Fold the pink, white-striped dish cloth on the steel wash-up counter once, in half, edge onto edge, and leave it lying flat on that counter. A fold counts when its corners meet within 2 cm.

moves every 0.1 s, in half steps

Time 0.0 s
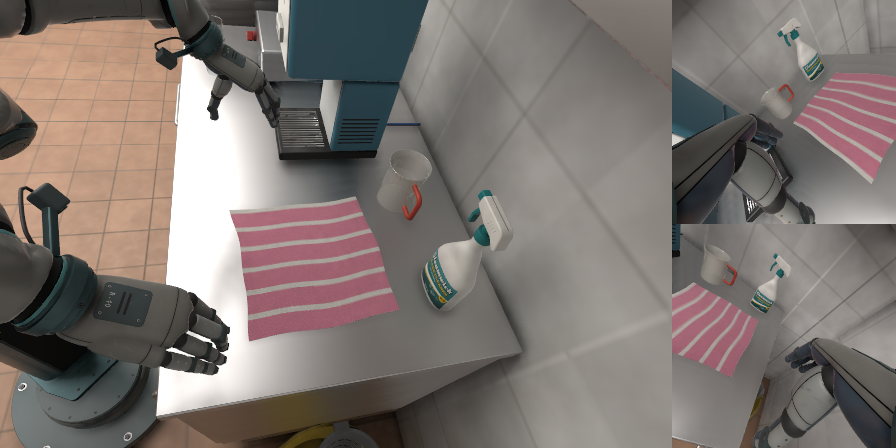C555 R470612281499600500600501501093t515490622i521603619m504605623r487605619l472601598e363545263 L475620388500600499400500500093t515510622i521397619m504395623r487394619l472398598e411551320

Rt500501500i500499500m500499500r500499500l500499500
R500482503t500512500i500489503m500488500r500488500l500492504 L509506495
R500456506 L520514487500502500500
R500430508t500511500i500492502m500489500r500489500 L534524477500504500500
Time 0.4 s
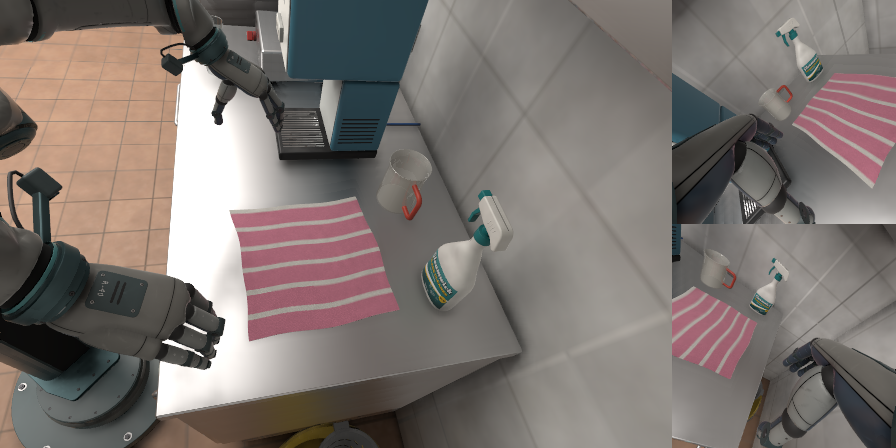C555 R470606282499600500600501501079t515500622i521594622m504595623r488595620l472595602e362545263 L478622386500600499400500501093t515510622i521397619m504395623r487394619l472398598e412552319

R498408510500498500500t500511500i500492502m500489500r500490499l501495502 L547536468500504500500
R497400511t500511500i500482501m500488500r500489500l501494502 L554542464500504500500
R498400513501498501500t500510500i500483501m500488500r500489500 L557544462500504500500
R499414511t500507500m500488500r500488500l500495502 L554546461501504499500
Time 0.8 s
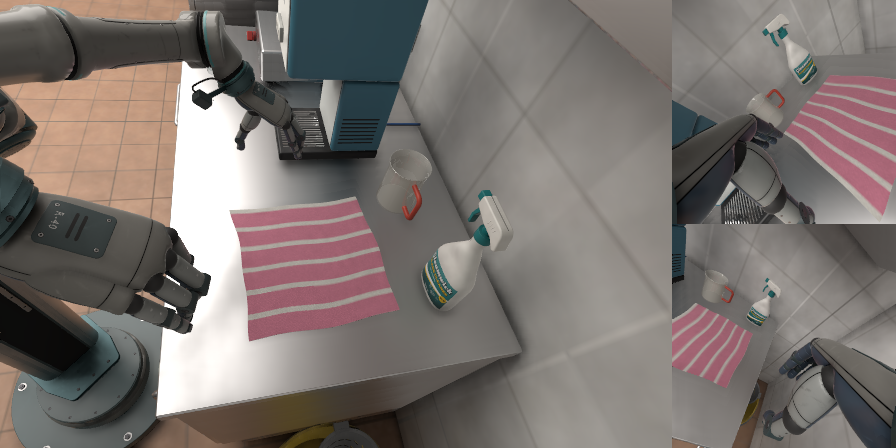C555 R469585284499600500600501502052t515512622i521577623m504581623r488582620l472589604e361544263 L490631378499600499400499504093t515510622i521397619m504395623r487394619l472398598e418557317

R498436510501498501500t500505500i500497500m500493500r500489500l500496502 L553546463501504499500
R498456510t500505500i500496500m500494500r500495500l500495502 L554548461500504500500
R500474508t500506500i500497500m500496500r500497500l500491502 L553546463
R499488511501498499500t500501500m500499500r500499500l500490502 L551548461
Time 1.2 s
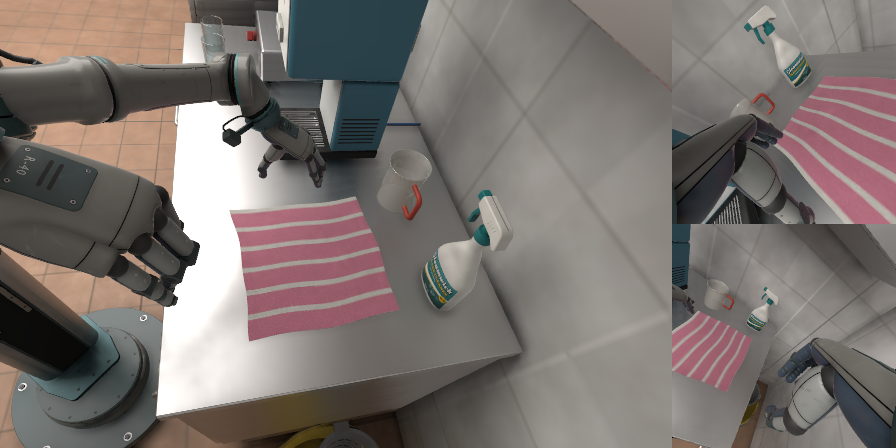C555 R469576286499600501600501503040t515518622i521573623m504573623r488574620l472581607e362545265 L501641370499600500400499506093t515510622i521397619m504395623r487394619l472398598e425564314

R499496511t501505498i500494499m500496499 L551550461500502497500
R499500511t500502500i500499500m500499500l500498500 L548550461
R498500513501498501500t500506499i500497500m500497500l500498500 L544550460
R498500513t501515497i500493499m500496499l500499500 L540548461500502500500
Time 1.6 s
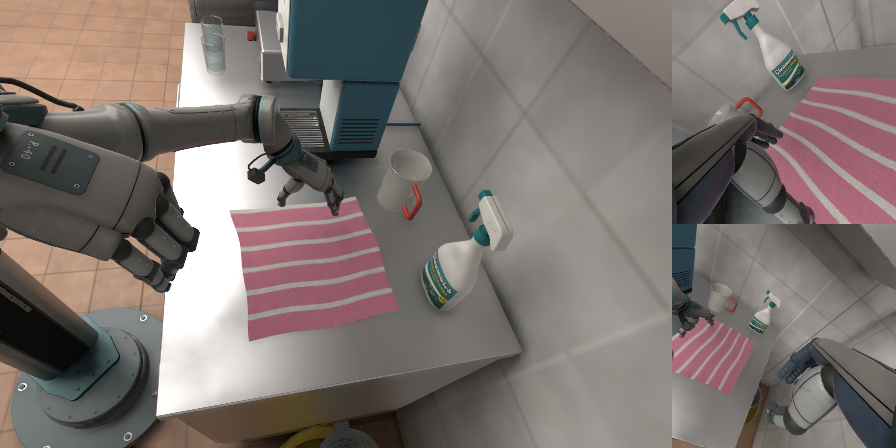C555 R468576289499600502600501505033t515523622i521570623m504571623r488574620l472576607e362545265 L512652361499600500400499507093t515510622i521397619m504395623r487394619l472398598e430573312

R500500508t500501500i500502500m500501500l501497501 L534542463
R500500506 L525534471
R498500504l501500500 L518524478
Rl500501500 L510514488
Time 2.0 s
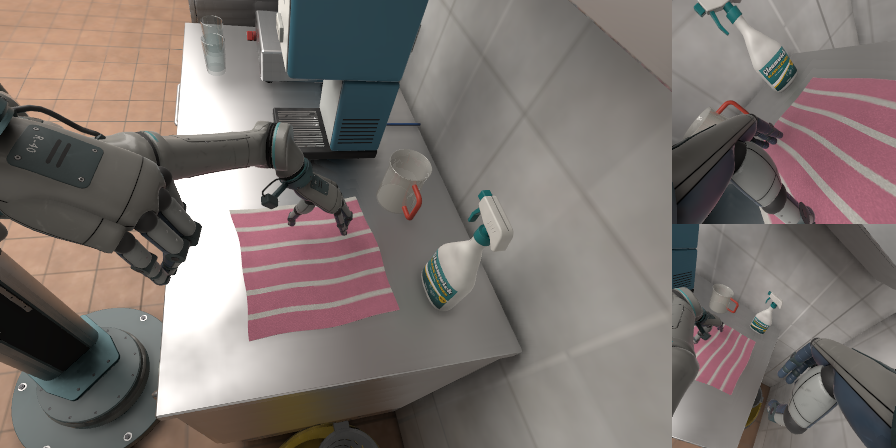C555 R468576290499600502600501505034t515523622i521572623m504572623r488574620l473574608e363545266 L517659356499600500400499508093t515510622i521397619m504395623r487394619l472398598e433578310

hold
hold
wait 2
L500504500
L500516500
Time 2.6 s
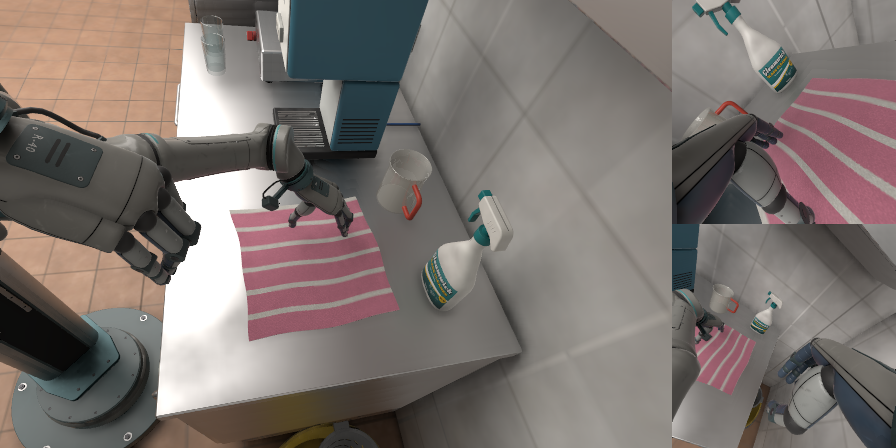C555 R468576290499600502600501505034t515523622i521572623m504573623r488574620l473574608e362545266 L517660356499600500400499508093t515510622i521397619m504395623r487394619l472398598e433579310

L500528500
L500530500501500499500
L500528500
L500520500
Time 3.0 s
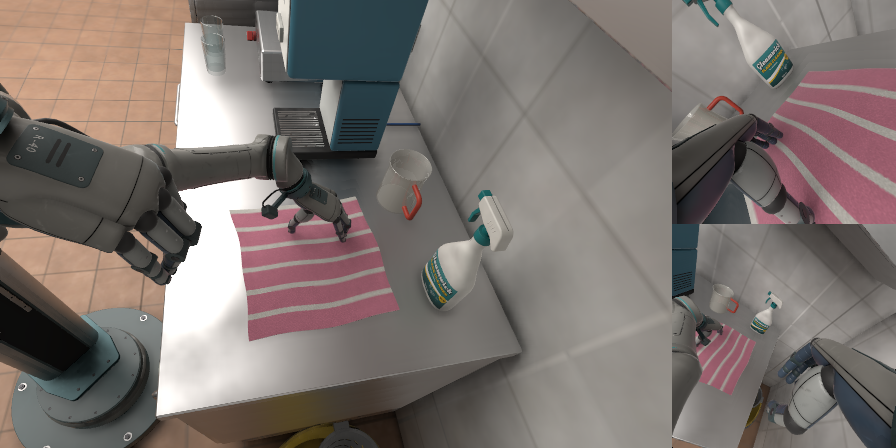C555 R468576290499600502600501505034t515523622i521572623m504573623r488574620l473574608e362545266 L517666356500600500400500508093t515510622i521397619m504395623r487394619l472398598e434582310

L500512500
L500508500
L500508500
hold
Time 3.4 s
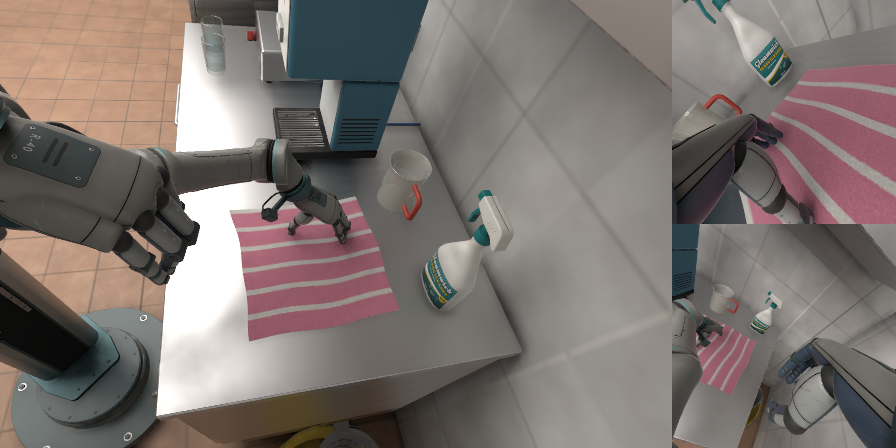C555 R468576290499600502600501505034t515523622i521572623m504573623r488574620l473574608e362545266 L517667355500600500400500508093t515510622i521397619m504395623r487394619l472398598e435583310

hold
L497508497500504500500
L498508491500508500500
L496508484499516501500t501500500
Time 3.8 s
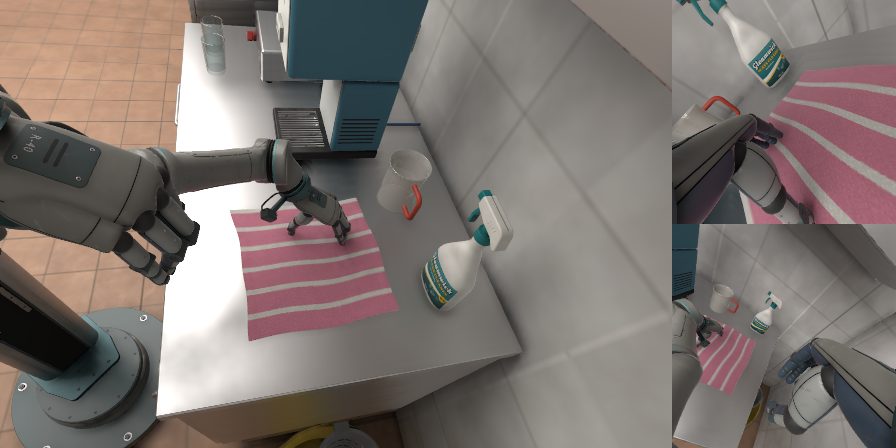C555 R468576290499600502600501505034t515523622i521572623m504573623r488574620l473574608e362545266 L517667355500600501401500510093t514510622i521397619m504395623r487394619l472398598e435582310

L494506476499522501500
L493506471500526500500
L493508469500530500500
L493506466499534501500t502499501
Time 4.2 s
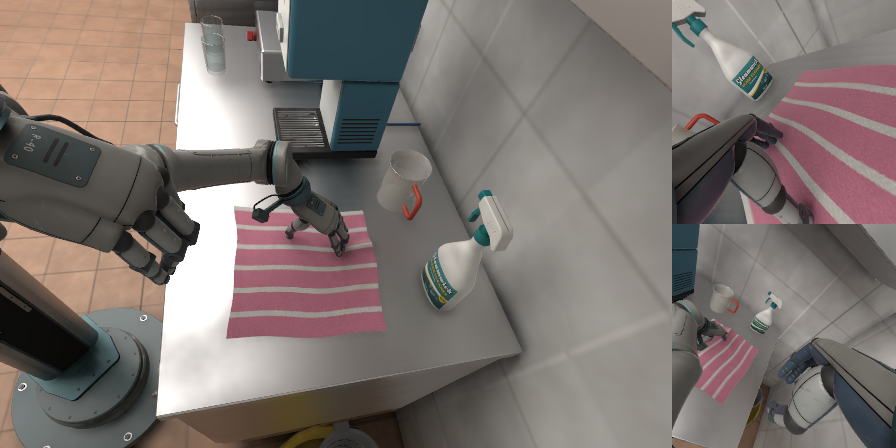C555 R468576290499600502600501505034t515523622i521572623m504573623r488574620l473574608e362545266 L516667349500600501404500529093t514511622i521397619m504394623r487394619l472398598e435581311

L493506463500534503500
L492506464500534500500t503499501m501501501
L493508466499532501500m501502501
L494506470500528503500t502498500
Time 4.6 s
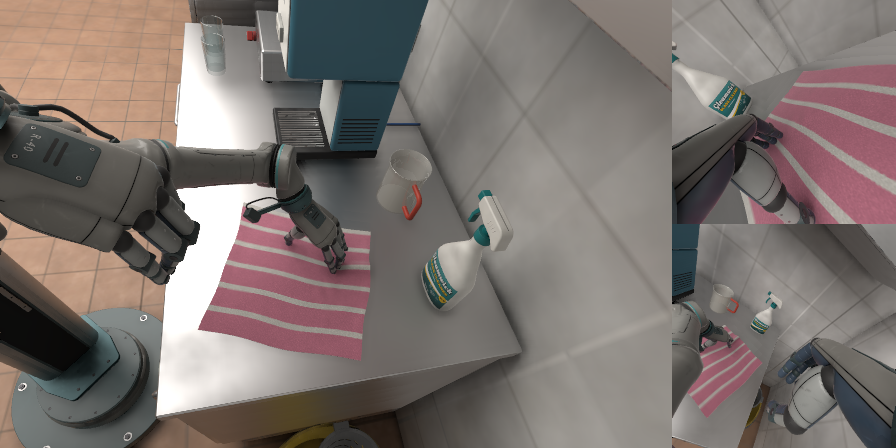C555 R468576290499600502600501505034t515523622i521572623m504573623r488574620l473574608e362545266 L514667342500600501414500552093t515511622i521397619m504394623r487394619l472398598e435579313

L494508476500524503500
L497508481499518501500t501498500m501502500
L498506489499512501500
hold
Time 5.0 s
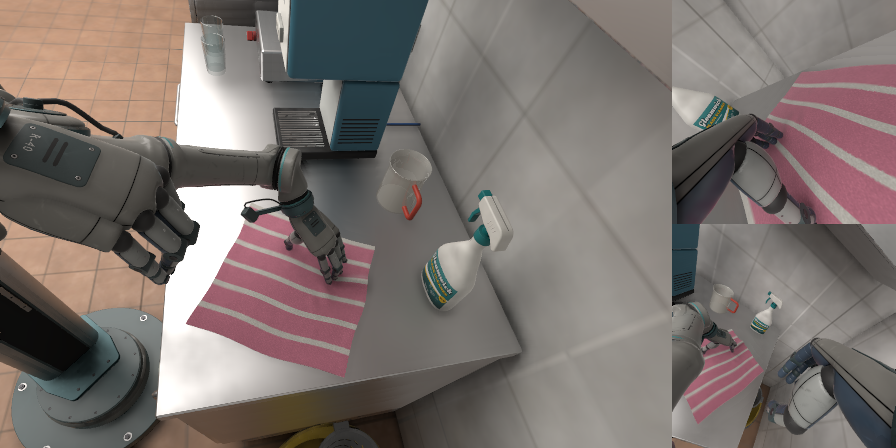C555 R468576290499600502600501505034t515523622i521572623m504573623r488574620l473574608e362545266 L513667338501600500422500562093t516511622i521397619m504395623r487394619l472398598e436578314

Lt500498500
L499506499
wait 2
Lm501500501
Lt500498501i500501501m501502501r500501500l500501500
R501498501500498500500 L499496501t500486500i500511503m500512500r500512500l500508504
R501492504 L496480501
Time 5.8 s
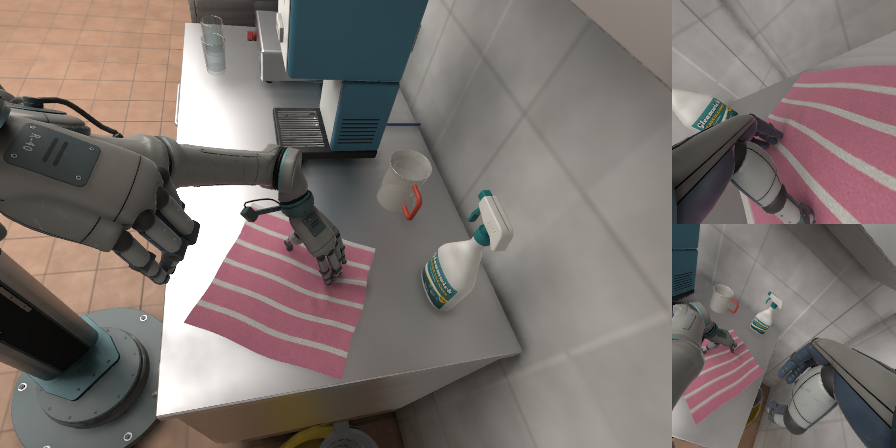C555 R468576290499600502600501505034t515523622i521572623m504573623r488574620l473574608e363545266 L513667338500600500423500563093t516506622i521399620m505398623r488397620l472400599e435577314

R501486510501496501500 L487466512i500510503m499510500r500511500
R498480515503492500500 L470460527500500503500t499489500i500509502m500511500r500510500l500505502
R496478520501490499500 L453466546t499490500i500515501m500512500r500511500l500505502
R499476523501490501500 L439478561498502504500t499491500i500511500m500511499r500511500l500505502
